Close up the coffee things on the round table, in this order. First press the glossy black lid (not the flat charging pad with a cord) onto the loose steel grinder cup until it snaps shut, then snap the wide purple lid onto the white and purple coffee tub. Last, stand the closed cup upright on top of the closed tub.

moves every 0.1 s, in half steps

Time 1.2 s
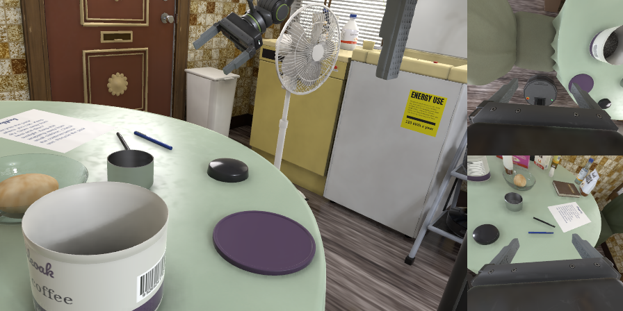C523 R489540502431560459432465564110e566445532 L542510314500600500427500569110e606482338

R504496500 L504498500
R509504486498506499500
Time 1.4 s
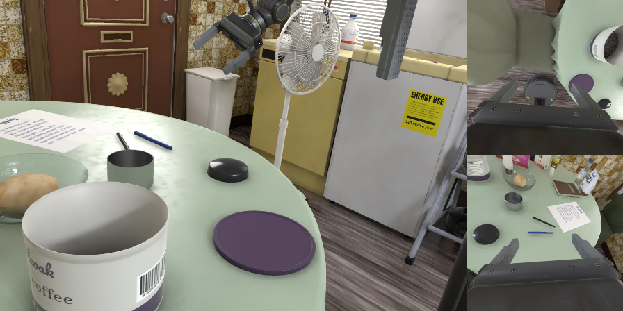C523 R489540502431560459432465564110e565445532 L542510314500600500427500569110e606482338

R520516465495516496500
R529524453494522493500
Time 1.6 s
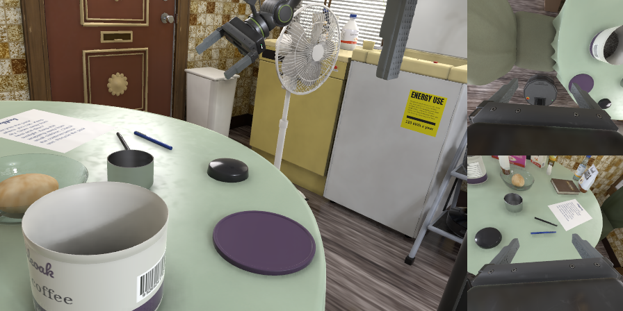C523 R491543497429560463437468571110e567447532 L542510313500600500427500569110e606482338

R531526452492522493500
R529524453492522493500
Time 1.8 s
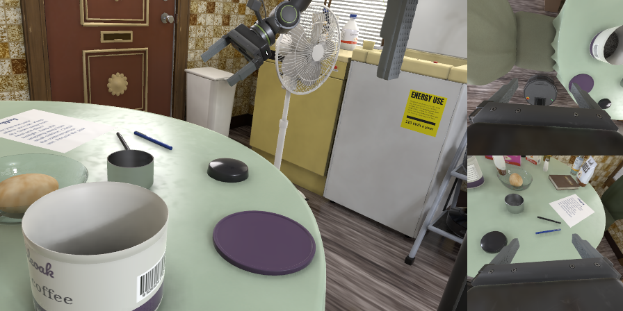C523 R494546492428561468442472577110e570452533 L542510313500600500427500569110e606482338

R528524455494522493500
R532530450492524493500
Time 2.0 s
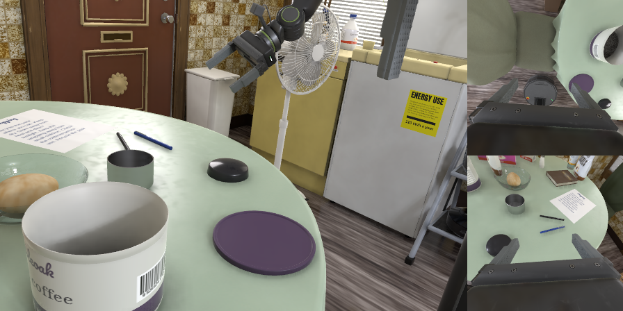C523 R496548488427562471447475581110e574458533 L542510313500600500427500569110e606482338

R534534445490526492500
R538536440491530490500
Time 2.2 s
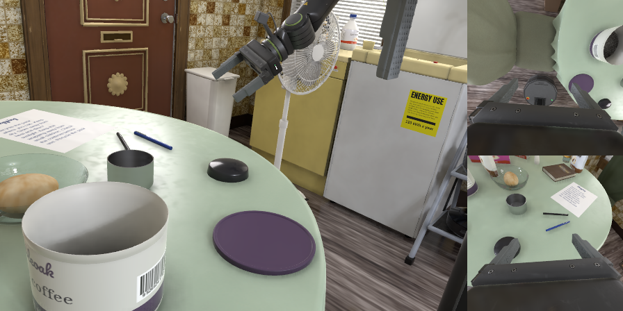C523 R501553480426563478458481589110e580468532 L542510313500600500427500569110e606482338

R542540435491532490500
R545542432490532488500
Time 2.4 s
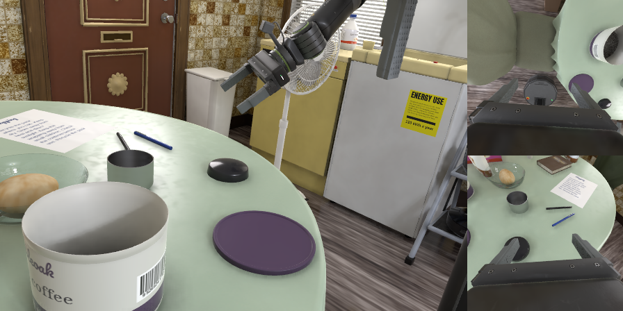C523 R505558472426565485469486594110e587480528 L542510313500600500427500569110e606482338

R544542431490532488500
R542542430489532489500
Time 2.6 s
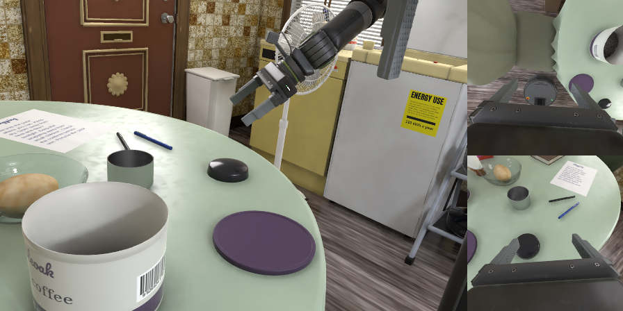C523 R510563464427568492480491598110e593493521 L542510313500600500427500569110e606482338

R544542431489532489500
R542538435491532490500
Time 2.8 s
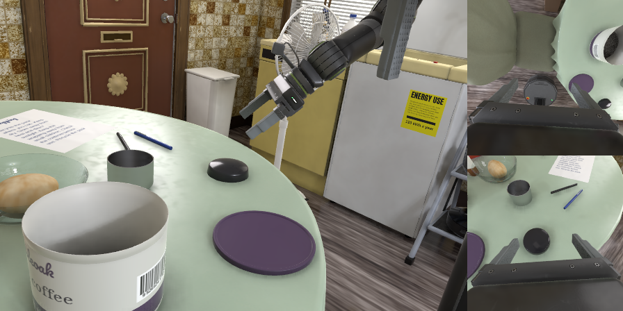C523 R514568456430571498492496600110e600504511 L542510313500600500427500569110e606481338

R538536440491530490500
R529526458492520493500
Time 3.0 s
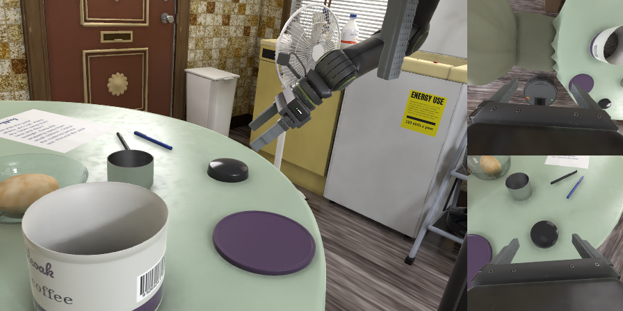C523 R518572450432573502503499600110e606513500 L542510313500600500427500569110e606481338

R513510482496508499500
R503500497500502500500
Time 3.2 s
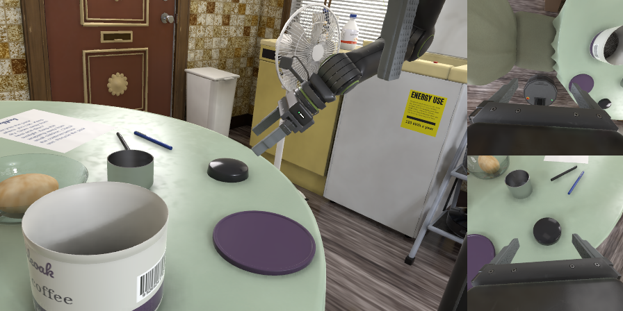C523 R519572449432574503505500600110e607515497 L542510313500600500427500569110e606481338

hold
hold
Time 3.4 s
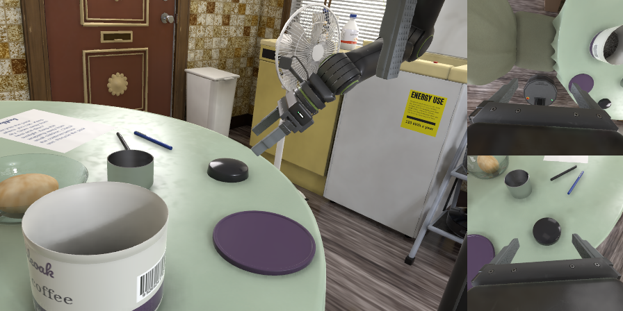C523 R519572449433574504505500600110e607515496 L542510314500600500427500569110e606481338

R479528505
R457556507
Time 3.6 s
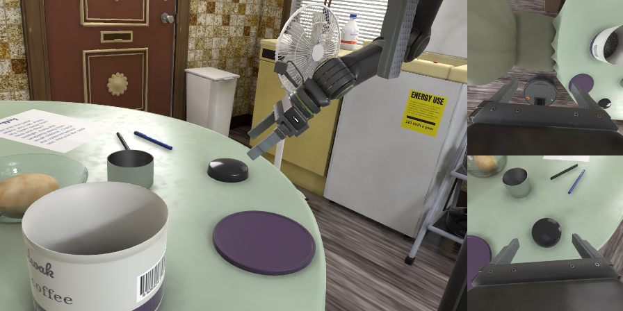C523 R515577449433574504505500600110e605515496 L542510313500600500427500569110e606481338

R448562506
R455556506
